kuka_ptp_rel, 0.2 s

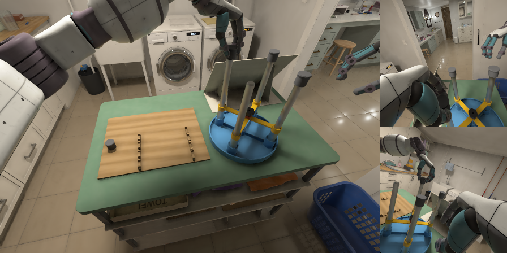R joints 67 74 -28 96 114 -61 -24, 702 -430 341, 10 38 -92, 75 57 32, 40, tips 22 28 153, 30 88 154, 6 88 154. L joints 109 26 -68 80 93 -67 13, 814 -72 378, -20 -26 -94, -71 70 -4, 26, tips 22 -34 153, 31 -80 154, 5 -81 154. Torso joints 475. Base. Head 6 46. Camera 199 8 618, 69 7 -72, 10 -99 0

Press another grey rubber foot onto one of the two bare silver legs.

R: GRIP(40.5)
L: PTP_REL {A1 -0.90, A2 0.09, A3 -0.15, A4 0.31, A5 -0.58, A6 0.65, A7 -0.12}
L: GRIP(10.7)
